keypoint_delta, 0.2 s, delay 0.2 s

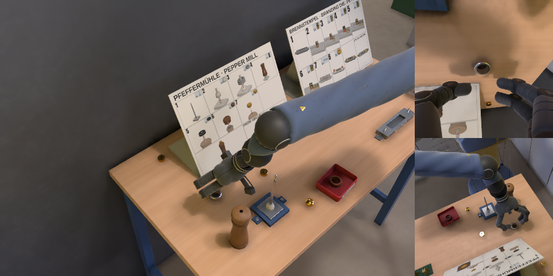R 4 975 726, -41 86 29, -76 -15 -63, 45, tips 0 -34 159, 15 33 161, -15 32 160. Base. Camera 1034, -1 73 68, 100 1 0

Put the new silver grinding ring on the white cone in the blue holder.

R499538499504500503497499497t500500500i500500500m500501500 B500500500
